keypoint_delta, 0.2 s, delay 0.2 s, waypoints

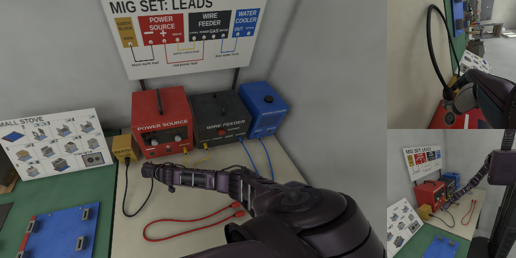R -202 700 341, -13 72 68, -98 0 -19, 9, tips 13 25 104, 13 55 105, 5 38 53, -9 35 47, -18 35 43. Base. Head -27 50. Camera 758, 0 77 64, 100 0 0

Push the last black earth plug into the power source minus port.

R500503517484500497502500498t502516494i502484494m500500500r500500500l500499501 B500500500 E500500
